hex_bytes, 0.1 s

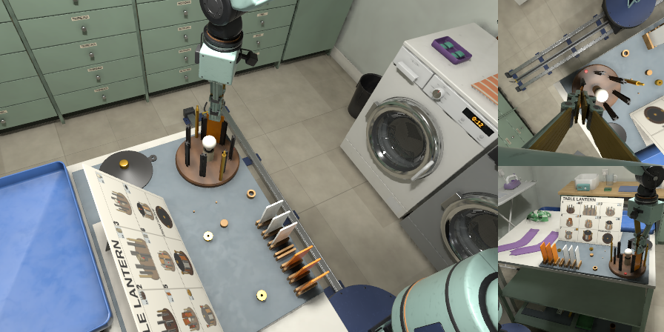R 8 702 658, 0 100 -1, -17 -1 -99, 2. Camera 1686, 12 82 56, 99 -15 0

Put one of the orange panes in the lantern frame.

7FD80280C800800800FFF
